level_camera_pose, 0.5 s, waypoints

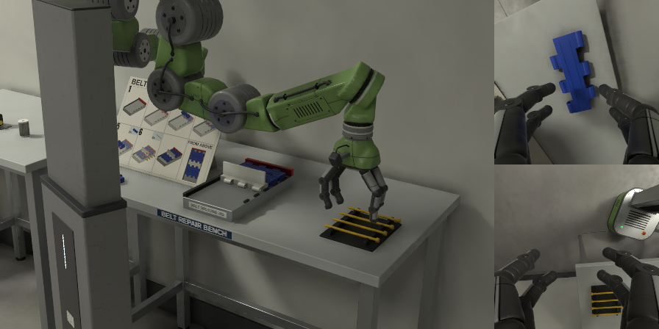R 223 565 1272, 0 100 0, -79 0 61, 87, tips 18 -59 147, 18 44 146, -18 38 146, -18 -37 147. L -173 727 2339, 0 100 0, 83 0 56, 59, tips 18 37 147, 18 -37 147, -18 -44 147, -18 59 147. Base. Camera 795, 0 35 94, 100 -1 0
R556641568500600500421500561087t500500500i500500500m500500500r500500500 L457682835500600500583500556059t500500500i500500500m500500500r500500500 B500500500

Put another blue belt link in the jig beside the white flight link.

R556641568500600500421500561086i500500499 L456688834500600500583500556059i500499500
